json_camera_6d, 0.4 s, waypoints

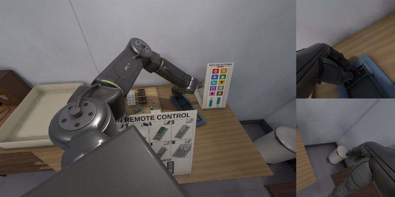R 457 90 209, 0 65 76, 80 -46 39, 81, tips 13 -10 103, 18 89 104, 3 89 105, -11 90 102, -24 88 86. L 198 -22 762, 11 64 76, 33 69 -64, 0, tips 13 -34 104, 20 -46 105, 4 -46 105, -9 -36 47, -18 -35 43. Base. Head 53 49. Camera 599, 0 -65 -76
{"right": {"position": [0.457, 0.090, 0.209], "rotation": [-0.605, -0.604, 0.519, 0.797, -0.460, 0.392], "gripper": 0.081, "thumb": [0.013, -0.010, 0.103], "index": [0.018, 0.089, 0.104], "middle": [0.003, 0.089, 0.105], "ring": [-0.011, 0.090, 0.102], "little": [-0.024, 0.088, 0.086]}, "left": {"position": [0.198, -0.022, 0.762], "rotation": [0.936, -0.324, 0.139, 0.335, 0.693, -0.639], "gripper": 0.000, "thumb": [0.013, -0.034, 0.104], "index": [0.020, -0.046, 0.105], "middle": [0.004, -0.046, 0.105], "ring": [-0.009, -0.036, 0.047], "little": [-0.018, -0.035, 0.043]}, "base": [0.000, 0.000, 0.000], "head": [0.920, 0.861]}

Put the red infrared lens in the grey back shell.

{"right": {"position": [0.457, 0.090, 0.209], "rotation": [-0.604, -0.604, 0.519, 0.797, -0.460, 0.392], "gripper": 0.081, "thumb": [0.013, -0.010, 0.103], "index": [0.018, 0.089, 0.104], "middle": [0.003, 0.089, 0.105], "ring": [-0.011, 0.090, 0.102], "little": [-0.024, 0.088, 0.086]}, "left": {"position": [0.200, -0.021, 0.765], "rotation": [0.941, -0.250, 0.229, 0.339, 0.688, -0.642], "gripper": 0.000, "thumb": [0.014, -0.042, 0.101], "index": [0.019, -0.041, 0.103], "middle": [0.004, -0.043, 0.104], "ring": [-0.008, -0.034, 0.047], "little": [-0.018, -0.035, 0.043]}, "base": [0.000, 0.000, 0.001], "head": [0.920, 0.861]}
